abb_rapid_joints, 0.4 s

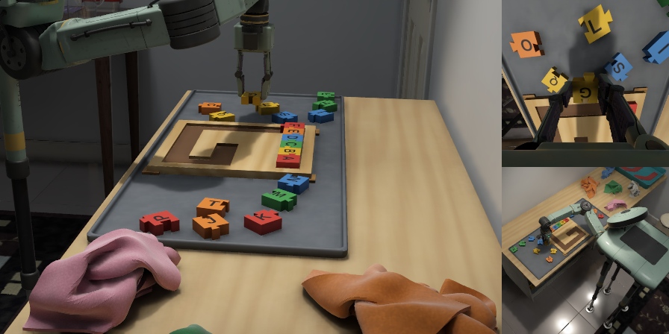R joints 23 103 -82 105 -75 94 -3, 637 248 87, 0 0 -100, 100 -7 0, 42. Torso joints 556. Base. Camera 826 -1458 517, -11 93 -34, 99 12 1
MoveAbsJ [23.2,103.1,-82.3,105.0,-75.2,93.6,-3.0], vmax, fine, tool0;
g_MoveTo 42.2;
Set_torso [555.6];
Set_base [0.0,0.0,0.0];

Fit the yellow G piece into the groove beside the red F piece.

MoveAbsJ [24.3,102.3,-81.7,105.4,-75.8,94.4,-12.0], vmax, fine, tool0;
g_MoveTo 33.5;
Set_base [-0.1,0.0,0.0];
